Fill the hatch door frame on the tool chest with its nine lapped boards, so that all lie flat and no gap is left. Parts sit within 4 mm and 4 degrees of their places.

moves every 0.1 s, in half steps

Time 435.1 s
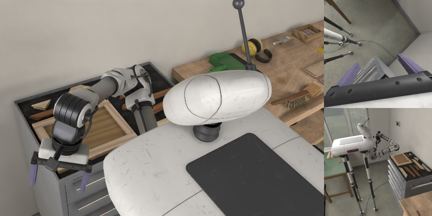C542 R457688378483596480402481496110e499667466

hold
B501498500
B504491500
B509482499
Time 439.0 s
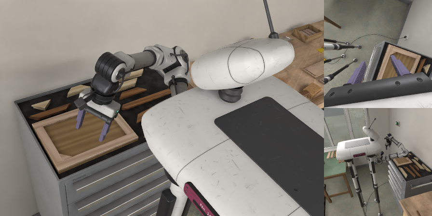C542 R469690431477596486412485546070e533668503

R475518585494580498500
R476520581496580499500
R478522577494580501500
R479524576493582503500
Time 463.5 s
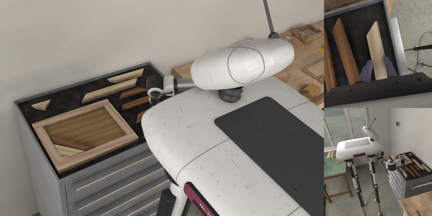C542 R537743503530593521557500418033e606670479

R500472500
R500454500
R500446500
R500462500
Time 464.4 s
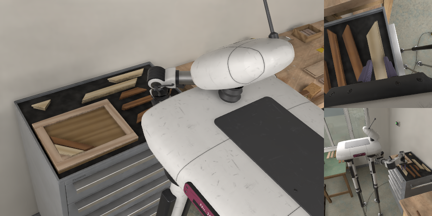C542 R536733503530593522558500418033e606665476

R442490496502474501500
R421486494503462502500
R402484491502448504500
R391486488502436504500e440508548
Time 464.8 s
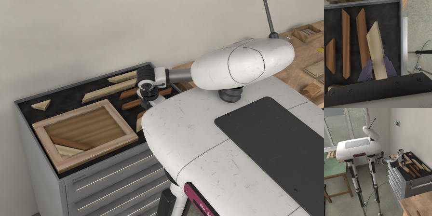C542 R521731502523593530576502435033e597664484

R390488483502428504500
R394490478501424506500
R399490477501422506500
R403492475501422506500
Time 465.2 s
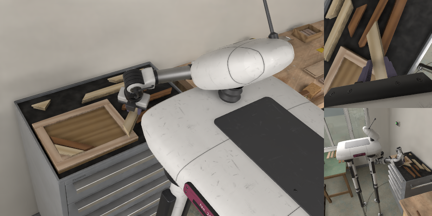C542 R502729499505593537597504475033e587667492

R407494470500420507500
R409496466500418507500
R411496463498418506500
R414496460498418506500
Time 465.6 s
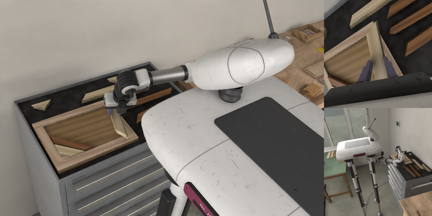C542 R481727492479592532592508538033e580673497

R414498455495420507500
R415502451495420507500
R417506445495420504500
R417508440495422504500
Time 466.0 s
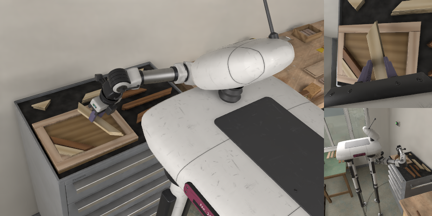C542 R464728483463592512557513581033e571681503

R424512438495432504500
R433516439496444502500
R446520448499462502500
R461520461499480502500
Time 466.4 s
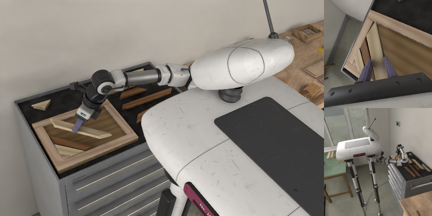C542 R451730472460592495523516596033e556687507

R480512479499492502500
hold
R500500500
hold
hold
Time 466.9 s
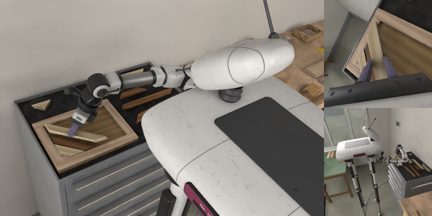C542 R447733468460591492517516597033e553688507

R502512501
R502526504
R501530503
R499524502
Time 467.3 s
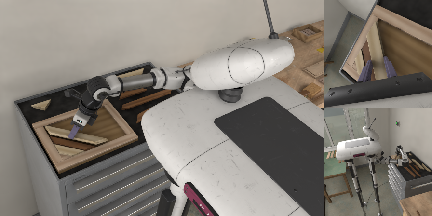C542 R447736468460591492517516597033e553690507

R500514500
R501510498
R501504496
R499502494
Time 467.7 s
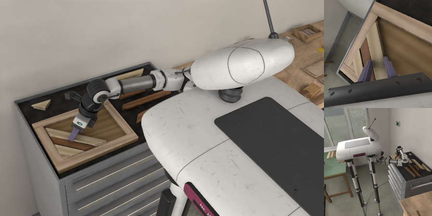C542 R447739468460591492517516597033e553691507

R499502494
R499502494500500500500
hold
hold
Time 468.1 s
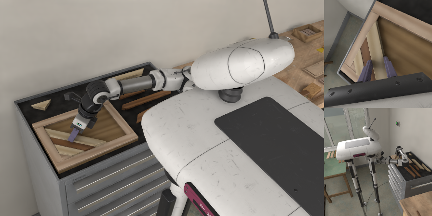C542 R447739467460591493518516597033e552690507

hold
R498502499500500500514
R500502500500500500508
hold
hold
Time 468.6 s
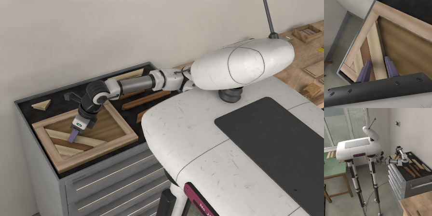C542 R447739467460592493518515597046e552690507

hold
hold
hold
hold
R501486503
